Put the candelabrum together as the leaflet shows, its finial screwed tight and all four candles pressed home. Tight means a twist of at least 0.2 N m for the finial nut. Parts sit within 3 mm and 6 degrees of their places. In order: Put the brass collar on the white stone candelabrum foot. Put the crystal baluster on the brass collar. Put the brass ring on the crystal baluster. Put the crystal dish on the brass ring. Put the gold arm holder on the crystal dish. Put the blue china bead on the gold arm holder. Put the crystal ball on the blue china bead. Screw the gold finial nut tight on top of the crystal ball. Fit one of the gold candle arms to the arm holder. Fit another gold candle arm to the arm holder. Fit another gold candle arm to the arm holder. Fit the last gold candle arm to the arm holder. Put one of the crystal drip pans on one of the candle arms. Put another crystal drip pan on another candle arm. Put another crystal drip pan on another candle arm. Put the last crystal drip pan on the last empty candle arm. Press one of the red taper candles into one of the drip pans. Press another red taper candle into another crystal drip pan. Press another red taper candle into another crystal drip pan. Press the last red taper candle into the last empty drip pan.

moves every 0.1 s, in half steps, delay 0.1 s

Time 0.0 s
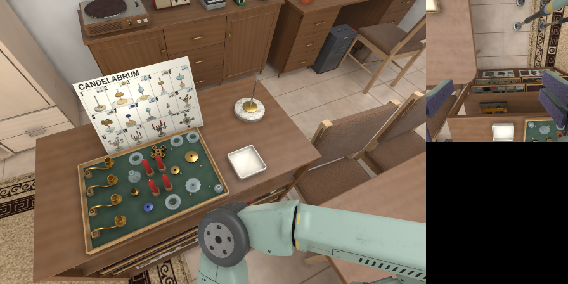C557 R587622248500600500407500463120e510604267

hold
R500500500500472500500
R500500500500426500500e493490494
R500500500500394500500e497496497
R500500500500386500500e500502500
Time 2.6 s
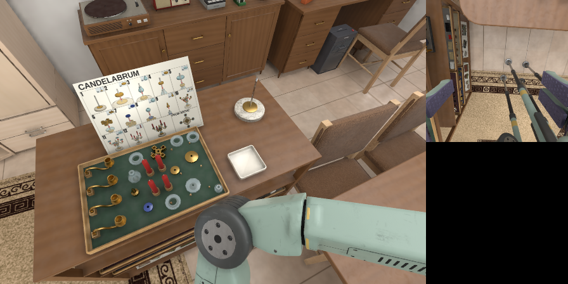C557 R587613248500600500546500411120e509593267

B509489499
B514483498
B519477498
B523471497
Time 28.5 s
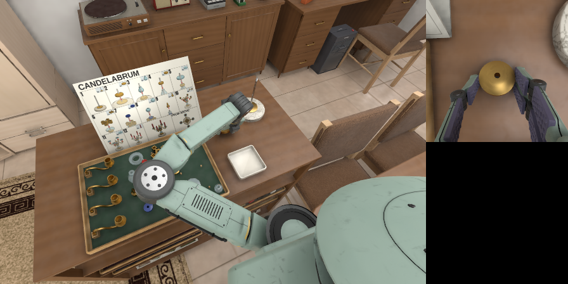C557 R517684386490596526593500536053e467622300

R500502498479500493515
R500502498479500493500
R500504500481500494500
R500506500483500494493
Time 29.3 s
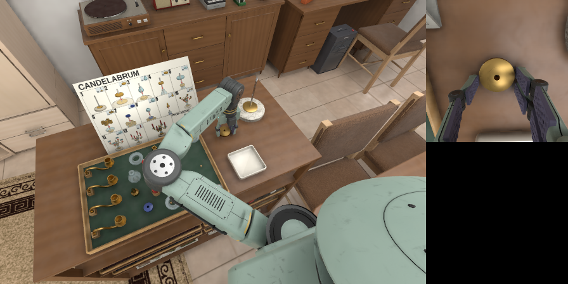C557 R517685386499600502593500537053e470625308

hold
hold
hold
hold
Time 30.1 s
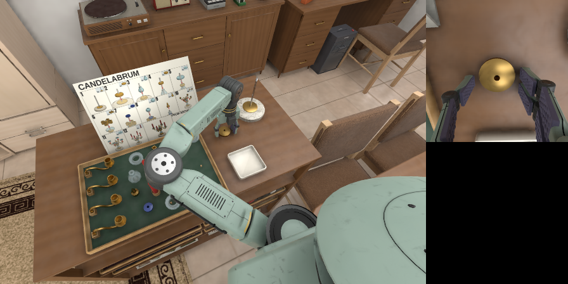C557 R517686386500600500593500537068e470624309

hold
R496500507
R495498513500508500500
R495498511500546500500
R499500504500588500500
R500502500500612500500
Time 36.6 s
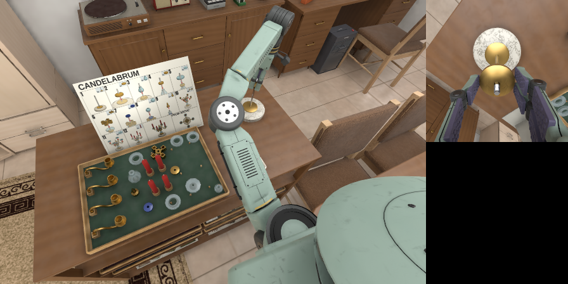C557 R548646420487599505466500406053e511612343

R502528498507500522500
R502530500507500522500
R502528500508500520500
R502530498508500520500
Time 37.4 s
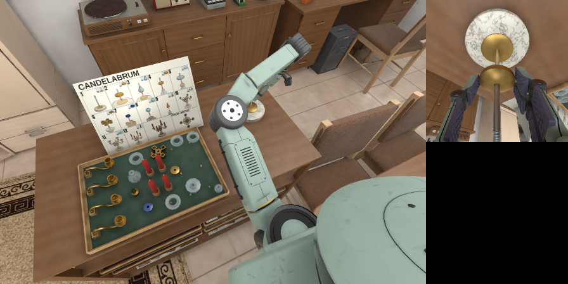C557 R549660419460590515466500406053e512614345

R500564500
R500556500
R500542500
R500528500
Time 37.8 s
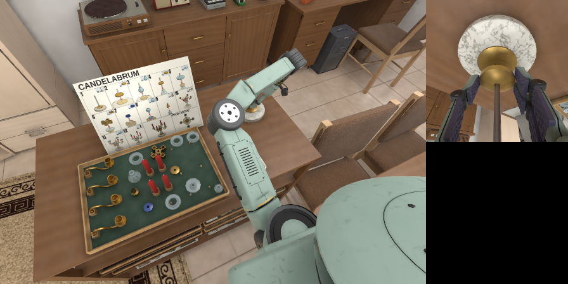C557 R549672419459590514466500406053e511619346

R500518500
R500510500
R500504500500500500514
R500500500500500500513
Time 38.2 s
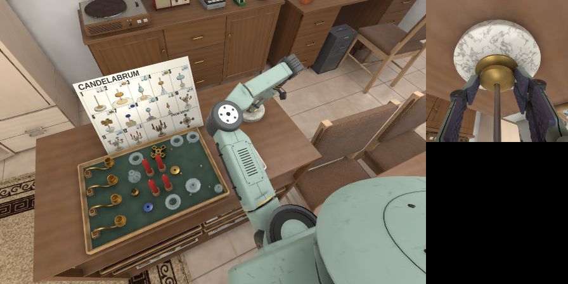C557 R549676419459590514466500406053e510620346

hold
hold
hold
hold
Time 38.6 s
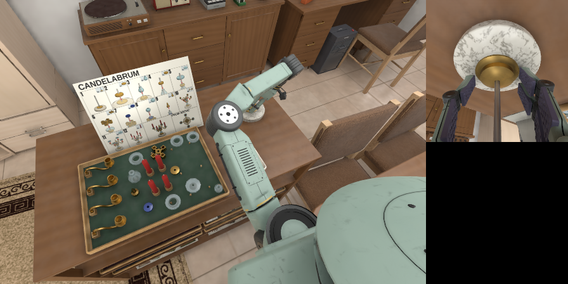C557 R549676419459590515466500406066e510620346

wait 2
R500474500
R500446500
R498416500e508468492
R493408503500500498503
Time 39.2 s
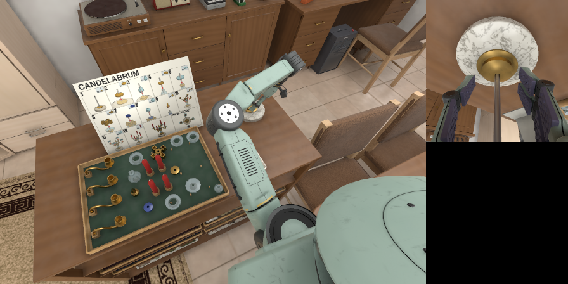C557 R549669419459590515466500406066e511616345

R473422510
R449448515498500498496
R425474508497500495500
R412490491497500493492
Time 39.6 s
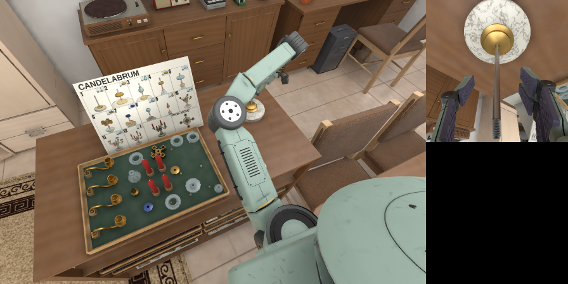C557 R542654421461591514466500406066e509611342

R405498467499500494500
R403498448497498493500
R406498436497498493500
R409498431496500491495
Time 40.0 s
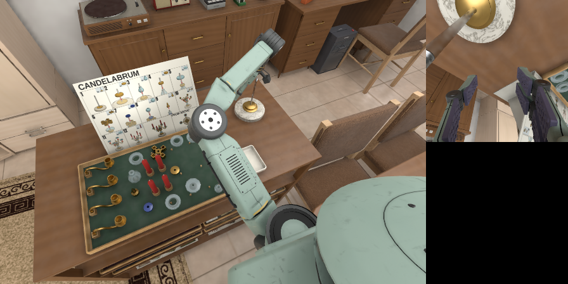C557 R522654413466593513466500406060e492611329

R412498425496500491500
R413498421494498490495e428512419
R413498421494498490500
R414498424494498489497
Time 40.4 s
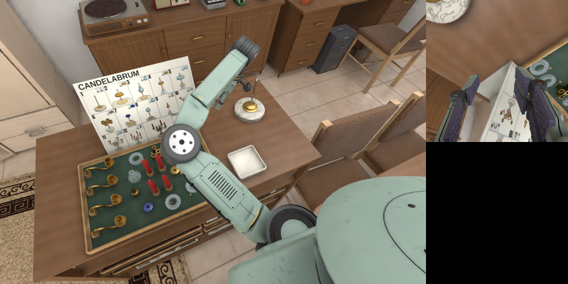C557 R504653398472595511467501406052e476612312

R412496423494500489500
R416496424494500489500
R414498424494498490497
R414500424494498489495
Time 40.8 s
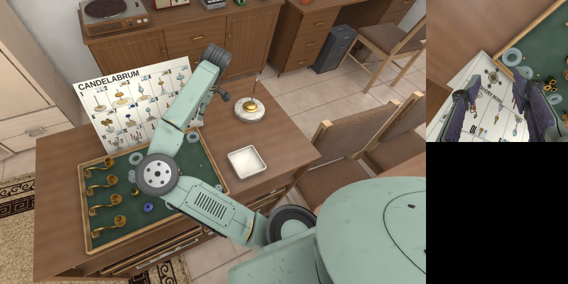C557 R487652382480598508467501406048e467616293

R414498424494500489500
R413498421494500489497e485496411
R413496421496498491500e493490412
R414496424496498491497e494500423
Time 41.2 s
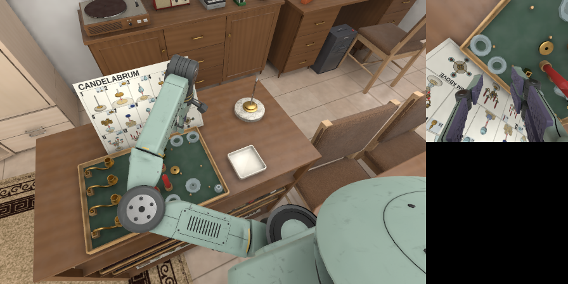C557 R469652366487599505467501405041e463616275

R416498426496500491500
R412498423496500491500e498504436
R413498421495498493500e503498439
R414500424495498493497e504502446
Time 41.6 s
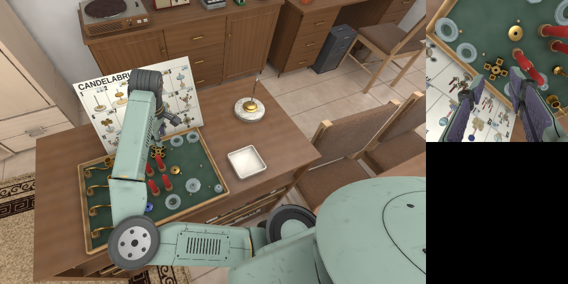C557 R451651350494600503468501405038e463618261

R414506424495500493500e509492451
R419512429497500495500e510490453
R430524437498500498500e506502462
R450536456498500498500
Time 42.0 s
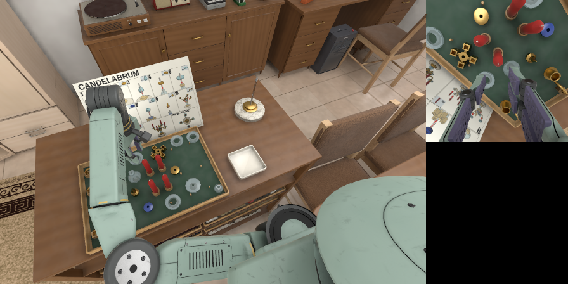C557 R434653334499600501468500405035e464618251

R474542478
R492542492498500500503
R500528500
hold
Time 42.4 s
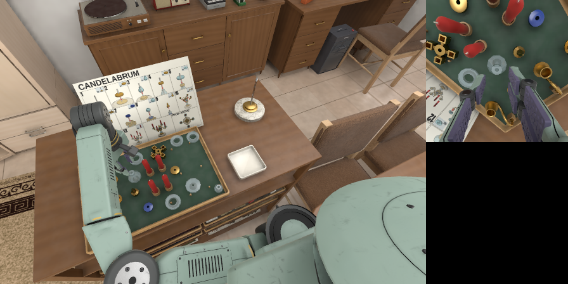C557 R429661330500600500468500405037e463622249

R502500500500500500495
hold
R500500500
hold
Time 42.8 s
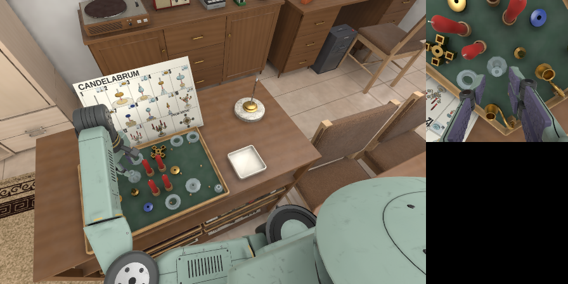C557 R429662330500600500468500405033e463622249

hold
hold
R500524500
R500548500
R500556500
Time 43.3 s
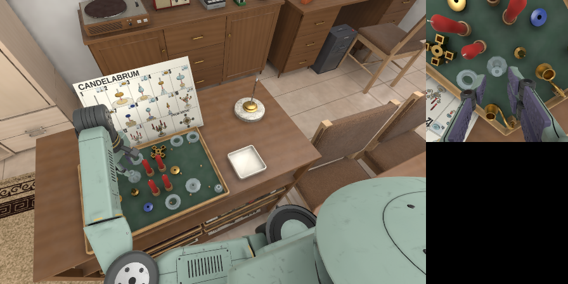C557 R429665330500600500468500405033e463624248

R500544500
R500528500
R500512500
R500502500
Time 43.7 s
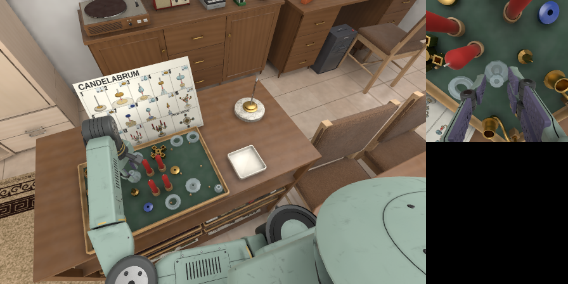C557 R429673330500600500468500405033e462627247

R500500500500500500483
hold
hold
hold
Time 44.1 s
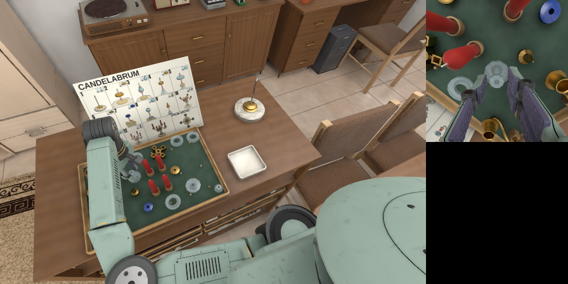C557 R429673330500600500468500405026e462628247

hold
hold
hold
R500500500500500500493
R500496500502500500504
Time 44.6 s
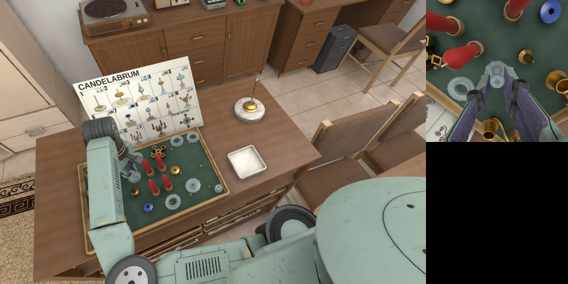C557 R429673330500600500468500405021e462628247

R500480500
R500460500
R500446500
R502446500
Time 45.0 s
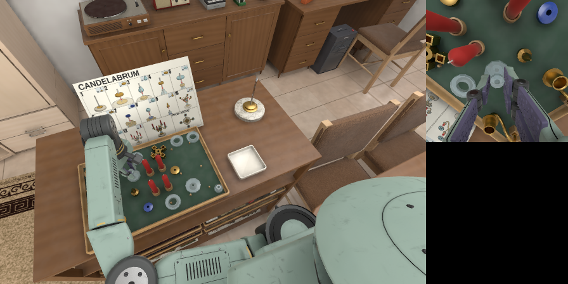C557 R429668330500600501468501405020e463624248

R502464500
R500486500
hold
hold
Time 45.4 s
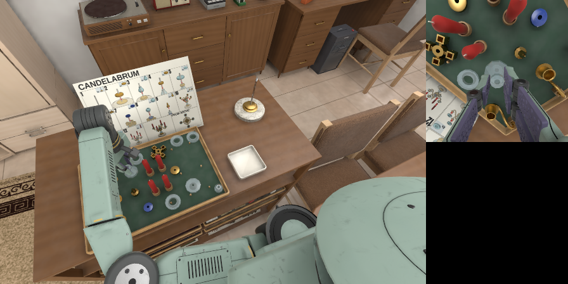C557 R429662330500600501468501405020e463622249

R500474500
R500446500
R500418500
R502410500
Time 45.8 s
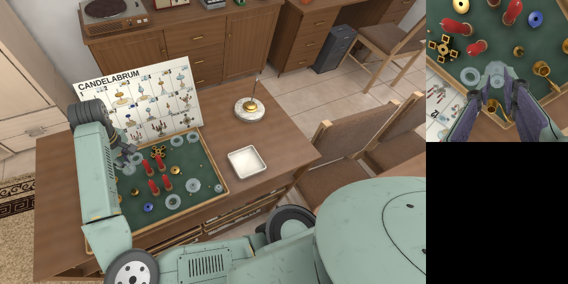C557 R429653330500600501468501405020e464618250

R516416512
R533434526498500502500
R556450543
R574460555e501484541
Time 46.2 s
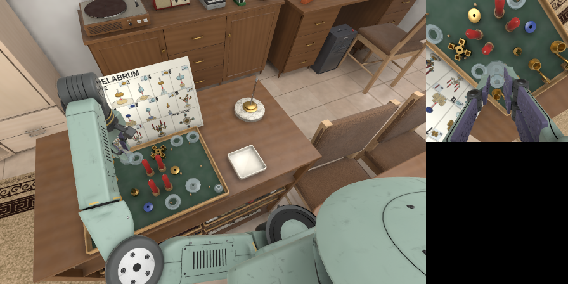C557 R435638335500600500468500405020e466610257

R585468562e501486543
R588474567e504482546
R588480565e510478549
R588482565e511478552
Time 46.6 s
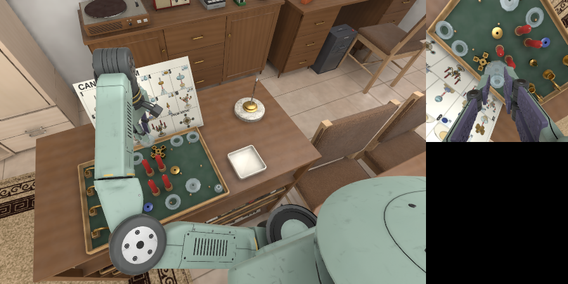C557 R453632348499600499468499405020e467606266

R588482567
R588482567e510488564
R586484564e512492566
R588484567
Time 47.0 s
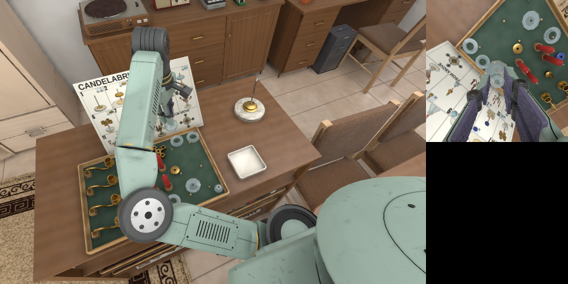C557 R471629362500600499468499405020e470603279

R588482567
R590482565
R586482564
R588482567
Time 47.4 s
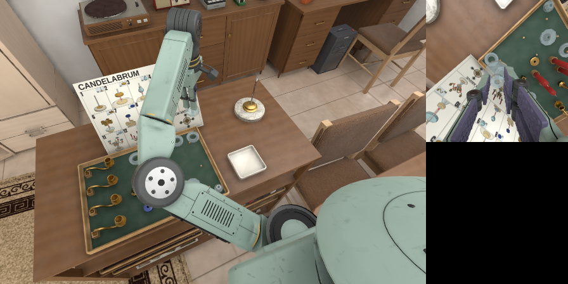C557 R490625376500600499468499405020e476599294

R588482567
R590482567500500500500
R590482567
R588484565
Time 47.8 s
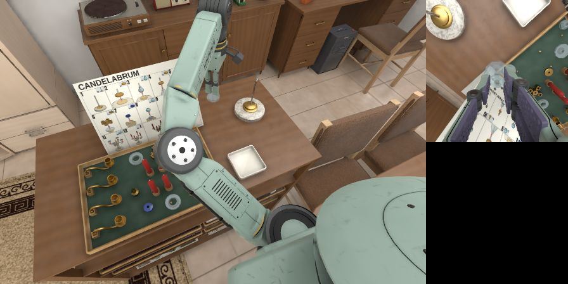C557 R508622390500600498468498405020e486596311

R588484565
R588484565
R588484567
R588486567
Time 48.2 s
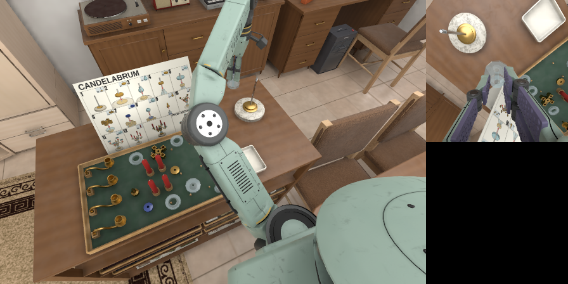C557 R526618403500600498468498405020e501596326

R588490567
R584496564
R572506555500500500500
R558516544
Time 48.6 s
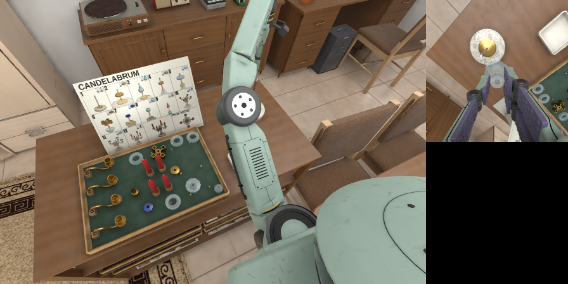C557 R543618416500600498468498405020e522598340

R535522528e538508514
R512522513
R500520502
R498520500
